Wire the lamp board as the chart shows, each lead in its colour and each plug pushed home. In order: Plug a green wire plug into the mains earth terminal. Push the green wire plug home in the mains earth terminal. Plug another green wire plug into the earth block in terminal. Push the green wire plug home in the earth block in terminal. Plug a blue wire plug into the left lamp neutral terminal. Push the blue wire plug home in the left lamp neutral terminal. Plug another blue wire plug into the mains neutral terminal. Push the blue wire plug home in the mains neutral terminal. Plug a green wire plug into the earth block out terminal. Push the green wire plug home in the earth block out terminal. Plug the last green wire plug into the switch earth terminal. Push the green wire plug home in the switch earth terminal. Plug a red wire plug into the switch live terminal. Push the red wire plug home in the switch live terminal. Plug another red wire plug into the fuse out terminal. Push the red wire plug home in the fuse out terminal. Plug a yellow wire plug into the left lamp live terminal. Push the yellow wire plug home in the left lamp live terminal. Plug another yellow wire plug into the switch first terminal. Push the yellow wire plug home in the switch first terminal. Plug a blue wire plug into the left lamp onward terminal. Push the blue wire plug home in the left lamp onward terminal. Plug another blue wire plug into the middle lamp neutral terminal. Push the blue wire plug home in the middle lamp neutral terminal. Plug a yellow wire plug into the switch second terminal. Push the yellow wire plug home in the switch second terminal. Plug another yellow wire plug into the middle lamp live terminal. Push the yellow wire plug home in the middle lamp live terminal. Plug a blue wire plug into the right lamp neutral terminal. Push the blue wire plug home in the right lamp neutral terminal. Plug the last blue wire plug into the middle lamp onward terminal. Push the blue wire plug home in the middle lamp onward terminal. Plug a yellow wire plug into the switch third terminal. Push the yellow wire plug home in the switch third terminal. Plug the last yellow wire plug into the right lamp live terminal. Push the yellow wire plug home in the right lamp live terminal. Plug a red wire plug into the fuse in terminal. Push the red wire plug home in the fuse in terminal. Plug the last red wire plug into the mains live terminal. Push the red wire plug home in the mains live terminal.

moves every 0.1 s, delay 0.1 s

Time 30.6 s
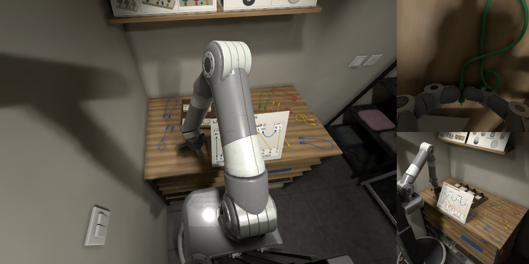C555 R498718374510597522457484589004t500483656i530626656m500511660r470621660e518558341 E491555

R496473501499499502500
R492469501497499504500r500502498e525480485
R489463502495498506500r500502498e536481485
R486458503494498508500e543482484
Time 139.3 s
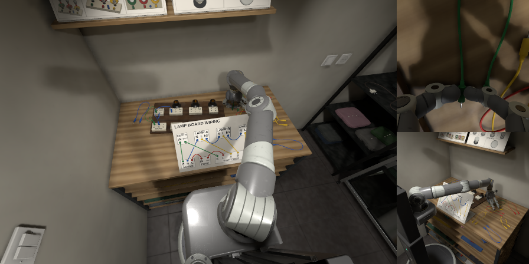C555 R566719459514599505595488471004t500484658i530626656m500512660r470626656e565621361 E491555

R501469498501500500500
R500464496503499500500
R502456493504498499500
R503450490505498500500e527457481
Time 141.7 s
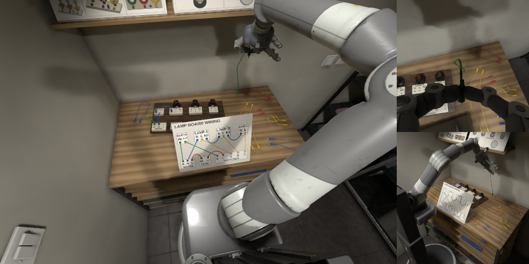C555 R558597431508582556599500486004t500484658i530626656m500511660r470626656e585542299 E491555

R452500470498495501500
R453500471498495501500
R455500472497495500500
R454501473497495500500
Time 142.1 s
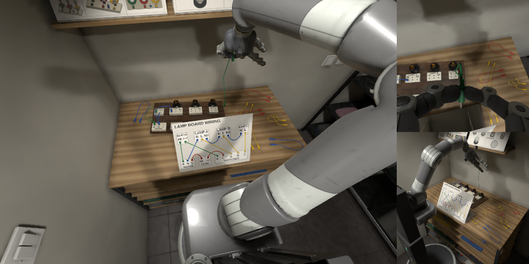C555 R537597417504583555600500493004t500484658i530626656m500511660r470626656e578535291 E491555

R453501473498494501500
R453501474497494501500
R453501474497494500500e494498504
R449501475497494500500e496500509
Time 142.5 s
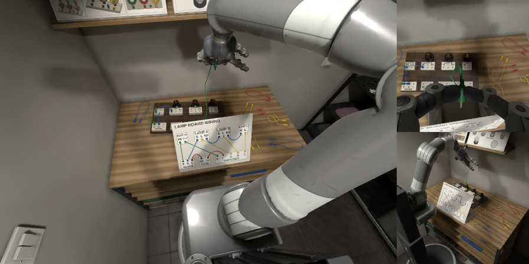C555 R514597404499585552600500502004t500484658i530626656m500511660r470626656e572532289 E491555

R449501477498494500500e489497509
R450501479498494500500e487498513
R448501480497494500500e486500518
R449500483497494501500e485501522
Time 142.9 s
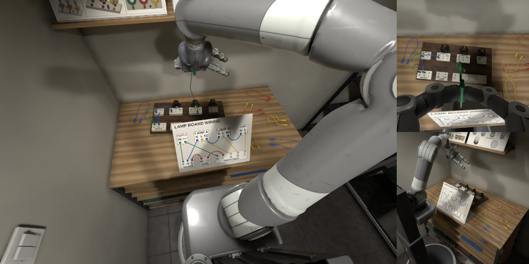C555 R494598394496586550600499510004t500484658i530626656m500511660r470626656e568531292 E491555

R451500487498494501500e483501522
R452501488498494500500e477499518
R452499489498495500500
R452498489499495500500
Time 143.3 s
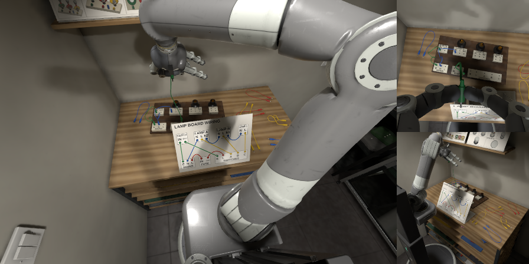C555 R472598388491588546598500518004t500484658i530626656m500511660r470626656e559531300 E491555

R454498489499495500500
R457498490499495501500
R458499491499495501500e473502511
R457499490499496500500
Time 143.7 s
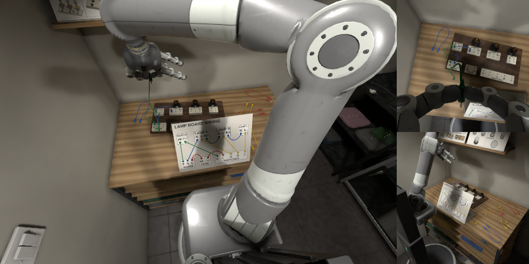C555 R451597383489589543597500525004t500484658i530626656m500511660r470626656e546531306 E491555

R456498489499496500500
R456499489499496501500
R455501489500497501500
R455505489500497500500
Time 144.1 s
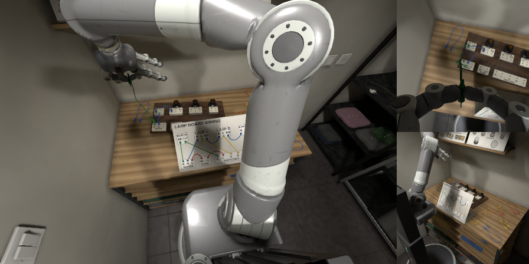C555 R432597378487591540595500531004t500484658i530626656m500511660r470626656e533533313 E491555

R457514490500496500500
R465526495502495501500
R479538500504492503500
R491547504506489504500e511509516
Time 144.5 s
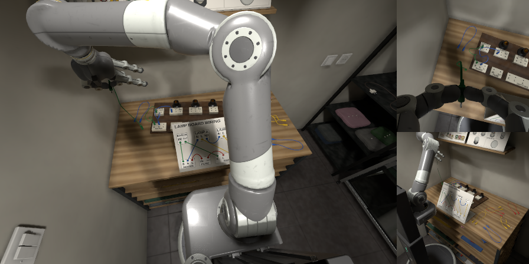C555 R414603374485590540593499536004t500484658i530626656m500511660r470626656e520539321 E491555

R501552507507486505500
R506553510508485506500
R509552514508484506500
R511549519508483507500
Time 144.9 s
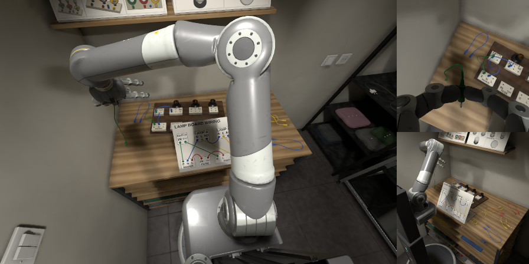C555 R411626377472585545585500553004t500484658i530626656m500511660r470626656e525544328 E491555

R514546528508482508500e534523527
R518542535507481509500e540532533
R520540539507481510500e545541534
R520538540507481510500e546550534
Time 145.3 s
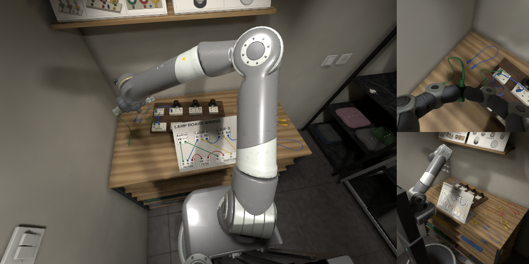C555 R416646389452576544567500574004t500484658i530626656m500511660r470626656e537554340 E491555

R519538538506482510500e544555530
R516534534505484510500e533546522
R511522524503489507500e515523510
R506513513502493504500e496499500
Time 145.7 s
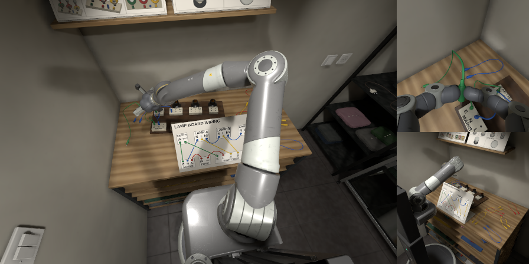C555 R422664406431564533543501590004t500484658i530626656m500511660r470626656e553576353 E491555

R503512508501495503500e474477491
R504506512501497503500e462467486
R505501515502497503500e472479490
R505504512501496503500e485495498
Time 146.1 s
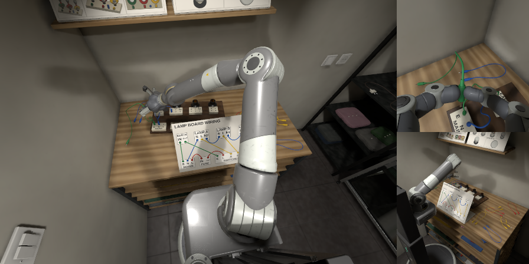C555 R424668410426561529537501593004t500484658i530626656m500511660r470626656e544567350 E491555

R505508511501496503500
R504510514501496503500
R506519525502492505500
R507527534502488507500
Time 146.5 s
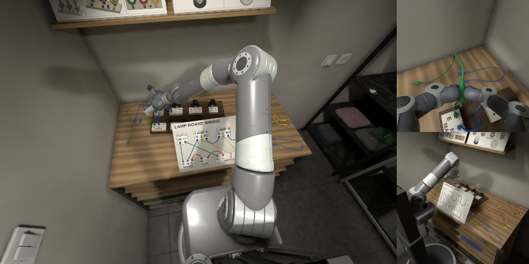C555 R425671416422557525531501595004t500484658i530626656m500511660r470626656e539568351 E491555

R506522524501491505500
hold
hold
hold
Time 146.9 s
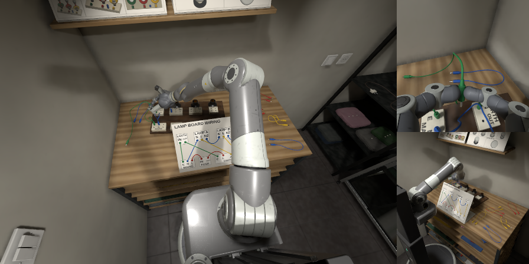C555 R427679425415551516519501598004t500484658i530626656m500511660r470626656e536580357 E491555

R501501502
hold
R500501502
R501511516500496502500
